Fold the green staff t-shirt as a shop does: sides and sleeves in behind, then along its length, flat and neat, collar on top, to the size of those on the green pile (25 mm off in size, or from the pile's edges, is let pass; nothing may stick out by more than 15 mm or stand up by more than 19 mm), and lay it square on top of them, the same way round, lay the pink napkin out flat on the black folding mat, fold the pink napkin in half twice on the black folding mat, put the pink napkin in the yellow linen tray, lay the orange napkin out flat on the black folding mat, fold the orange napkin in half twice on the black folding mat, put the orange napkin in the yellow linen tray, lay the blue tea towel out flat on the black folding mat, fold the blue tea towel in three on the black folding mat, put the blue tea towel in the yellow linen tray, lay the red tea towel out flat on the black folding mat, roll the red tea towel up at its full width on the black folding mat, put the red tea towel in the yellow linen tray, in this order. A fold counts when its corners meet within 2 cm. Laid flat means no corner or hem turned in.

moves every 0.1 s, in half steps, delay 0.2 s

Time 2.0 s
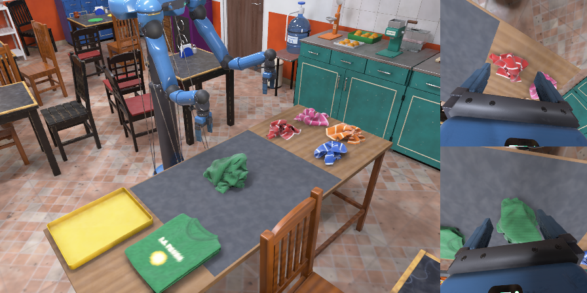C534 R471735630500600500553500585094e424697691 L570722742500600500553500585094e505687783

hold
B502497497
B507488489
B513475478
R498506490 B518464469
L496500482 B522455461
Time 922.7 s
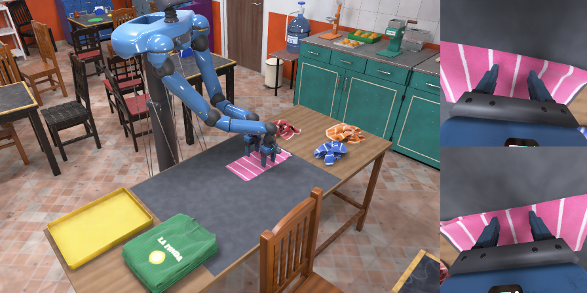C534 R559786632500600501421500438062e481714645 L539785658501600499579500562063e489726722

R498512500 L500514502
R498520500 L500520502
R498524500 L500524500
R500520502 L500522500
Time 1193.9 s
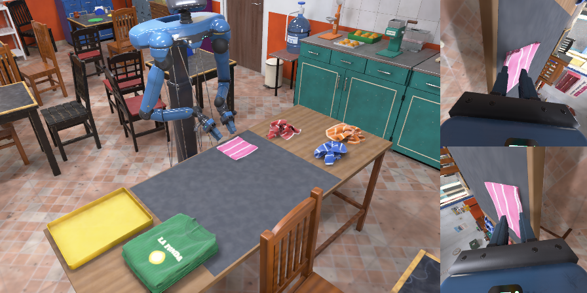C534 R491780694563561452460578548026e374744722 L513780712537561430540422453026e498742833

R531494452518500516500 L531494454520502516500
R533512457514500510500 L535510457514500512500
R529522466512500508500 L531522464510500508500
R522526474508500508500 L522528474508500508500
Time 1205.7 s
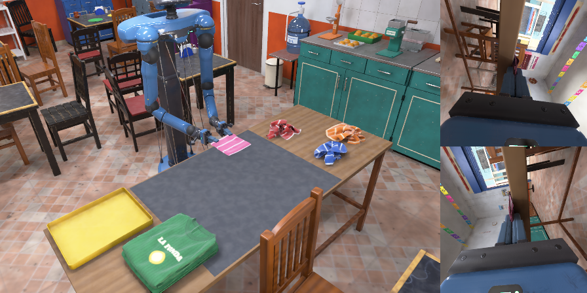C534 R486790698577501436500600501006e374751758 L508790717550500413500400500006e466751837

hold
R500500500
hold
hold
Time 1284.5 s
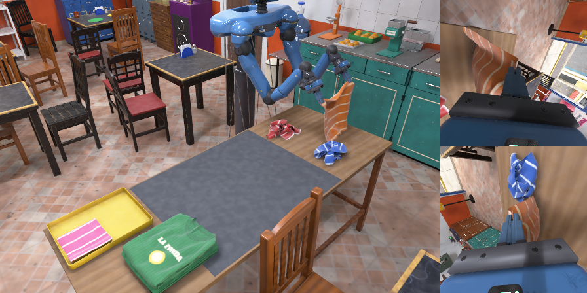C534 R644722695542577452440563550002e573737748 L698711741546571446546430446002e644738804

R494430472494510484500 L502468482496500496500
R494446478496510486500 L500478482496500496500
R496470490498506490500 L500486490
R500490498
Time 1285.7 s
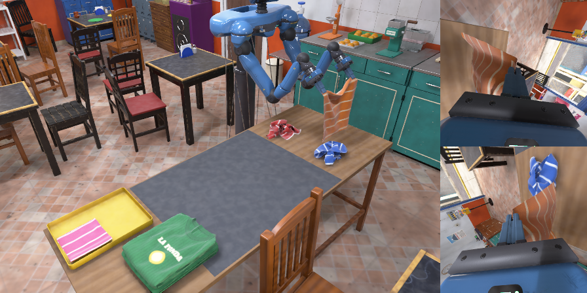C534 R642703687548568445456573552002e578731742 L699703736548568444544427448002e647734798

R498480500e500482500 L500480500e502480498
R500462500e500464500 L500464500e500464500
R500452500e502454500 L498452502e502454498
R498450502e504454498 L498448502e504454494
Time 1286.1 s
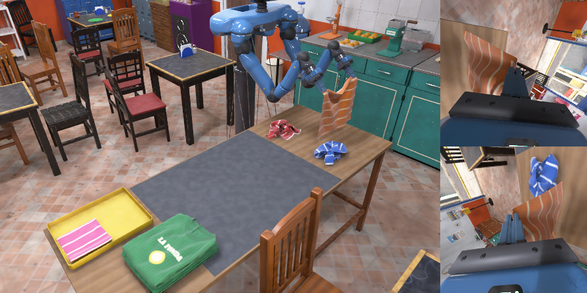C534 R642700687548568445456573552002e579730742 L700700736548568444544427448002e647732798

R498454502e502458500 L500452500e504456496
R500462500e498462502 L500462500e500460500
R500474500e492468506 L500474500e494468508
R500488500e492484506 Le494484508
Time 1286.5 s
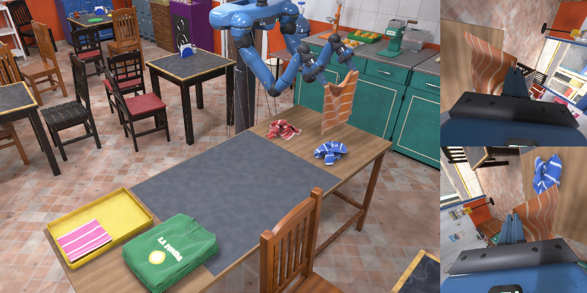C534 R642690688548568445456573552002e579720741 L699690736548568444544427448002e648722797

hold
hold
hold
hold
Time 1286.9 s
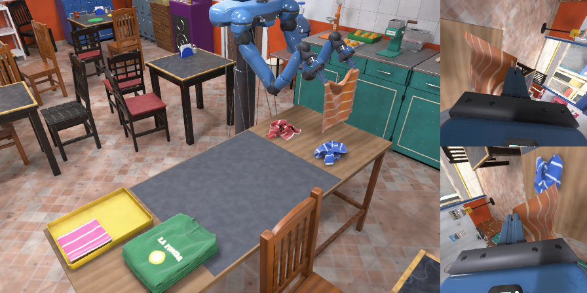C534 R642688688548568445456573552002e578716742 L699688736548568444544427448002e647718799

hold
hold
hold
hold
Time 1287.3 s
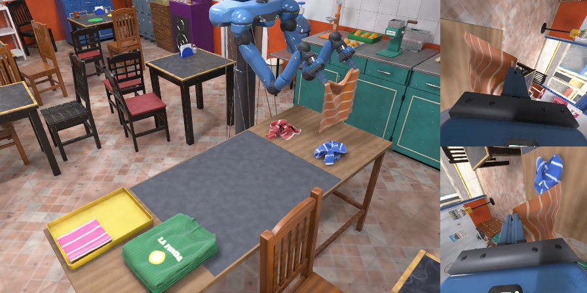C534 R642687687548568445456573552002e578715742 L700688736548568444544427448002e647718798

hold
hold
hold
hold
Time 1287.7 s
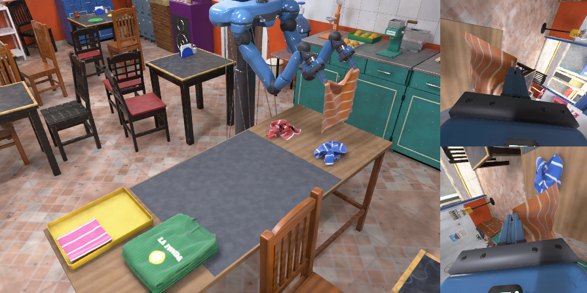C534 R642687687548568445456573552002e578715742 L699688736548568444544427448002e647718798

B500496500
B500490500
B500483500
B500476500
B499470501
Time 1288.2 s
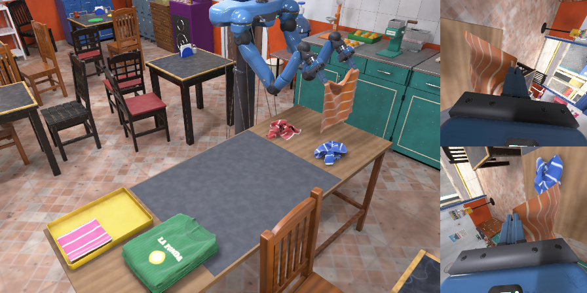C534 R641687687547568444456573552002e577715741 L699688735548568444544427449002e645718797

B499464501
B499459500
B500454500
B499450501
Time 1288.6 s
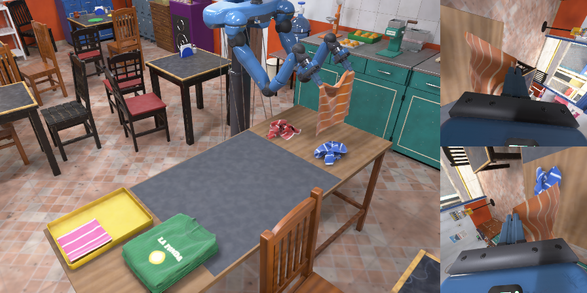C534 R631687678548568445456573552002e567715733 L688688727548568444544427448002e635718789

B499445501
B499442501
B500439501
B499437501
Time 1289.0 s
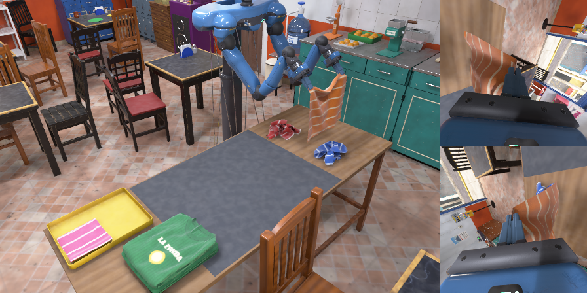C534 R614687665548568445456573552002e550715719 L672688713548568444544427449002e618718776

B499436501
B499436501
B499435501
B499435501
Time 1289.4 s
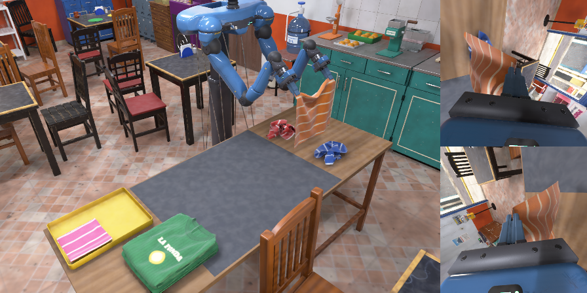C534 R593687647548568445455573552002e529715701 L650688696548568445544427449002e597718758

B499438501
B499440500
B499442500
B500446501
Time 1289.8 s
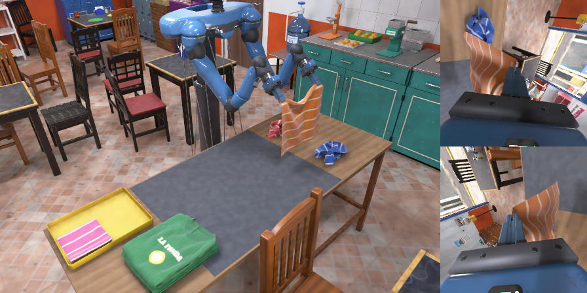C534 R571687629548568445455573552002e507715683 L628688678548568445544427449002e575718741

B500450501
B499454501
B499459500
B500465500
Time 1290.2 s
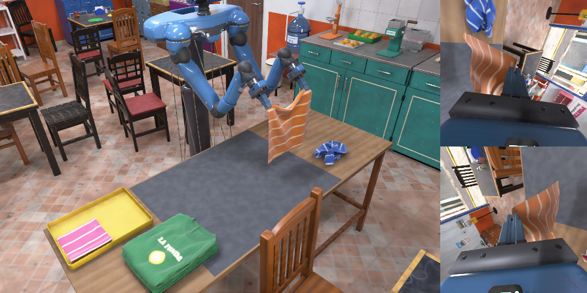C534 R553687614548568445455573552002e488715668 L609687663548568445545427449002e556718725

B500470500
B499476501
B500483501
B500491500
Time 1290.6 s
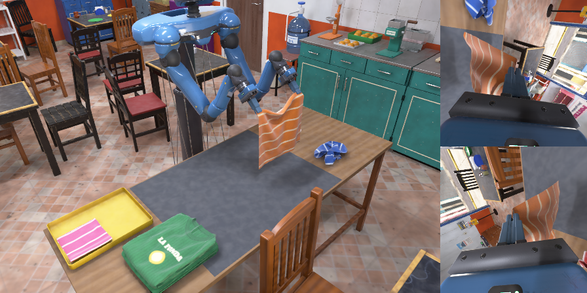C534 R540687604548568445455573552002e476715657 L597687653549568445545427449002e544718715

hold
hold
hold
hold
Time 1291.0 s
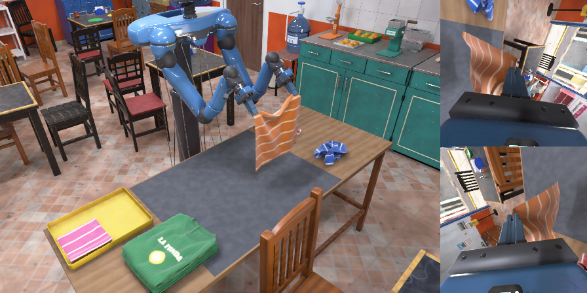C534 R536687600548568445455573552002e472715654 L593688650549568445545427449002e540718712

hold
hold
hold
hold
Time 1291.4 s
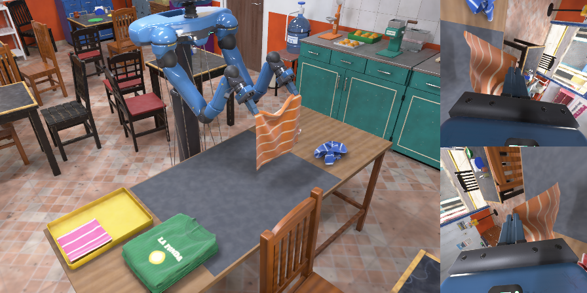C534 R537687601548568445455573551002e472715655 L594688650548568445545427449002e540718712

hold
hold
hold
hold
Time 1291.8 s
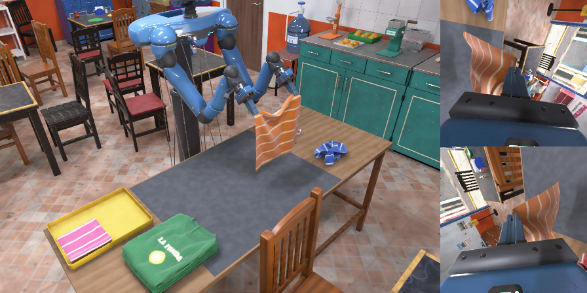C534 R537687601548568445455573552002e472715654 L594688650548568445545427449002e540718712

hold
hold
hold
hold
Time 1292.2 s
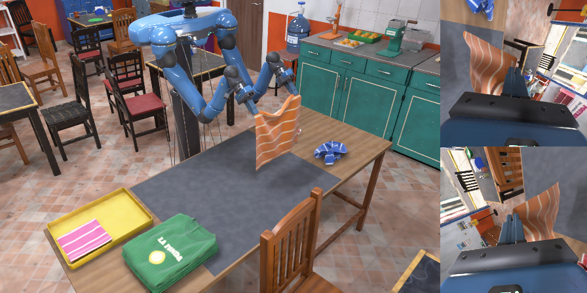C534 R537687601548568445455573552002e472715655 L593688650548568445545427449002e540718712

hold
hold
hold
hold
